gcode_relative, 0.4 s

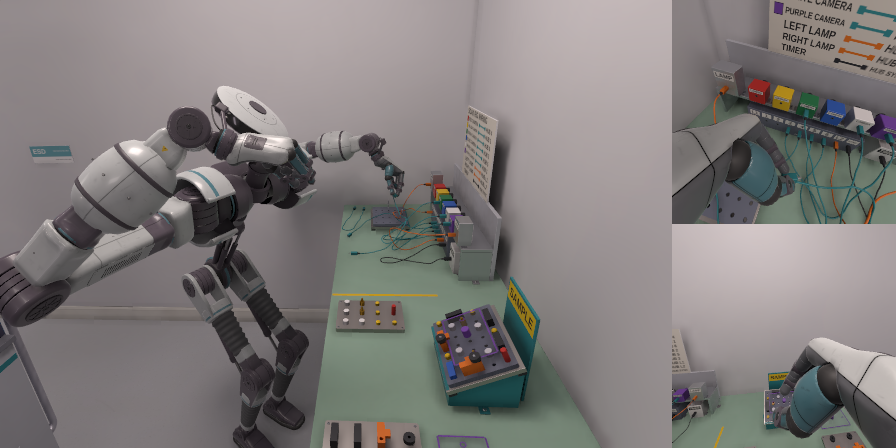R 495 -205 524, 11 62 -78, 96 15 26, 9, tips 21 37 153, 23 79 155, 9 54 92. L 283 659 204, 34 -52 -79, -46 -82 34, 0, tips 23 -45 154, 24 -73 155, 9 -56 79. Base. Camera 1070 -854 786, -55 74 -40, 81 58 -4

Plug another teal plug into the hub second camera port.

T1 G91 G1 X0.0 Y0.0 Z0.0 A0.0 B0.0 C0.0 S9.4
T2 G91 G1 X8.8 Y27.8 Z-16.1 A-1.6 B-3.0 C16.6 S0.0
